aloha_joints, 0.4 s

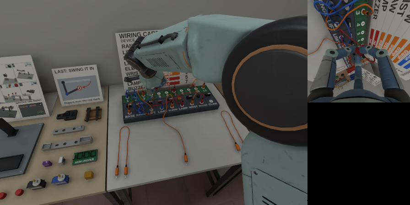R joints -19 13 93 -38 47 77, 564 89 177, 45 -26 -85, 69 -51 52, 13, tips 0 -19 146, 11 3 144, -12 5 145. Torso joints 146. Base. Camera 63 195 598, 68 -13 -72, -19 -98 0
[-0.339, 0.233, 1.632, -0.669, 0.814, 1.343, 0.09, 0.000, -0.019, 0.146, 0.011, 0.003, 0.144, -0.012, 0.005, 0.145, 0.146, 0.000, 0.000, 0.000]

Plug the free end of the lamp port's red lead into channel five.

[-0.290, 0.396, 1.610, -1.115, 0.650, 1.648, 0.00, 0.000, -0.019, 0.146, 0.001, 0.003, 0.140, -0.001, 0.003, 0.140, 0.146, 0.000, 0.000, 0.000]
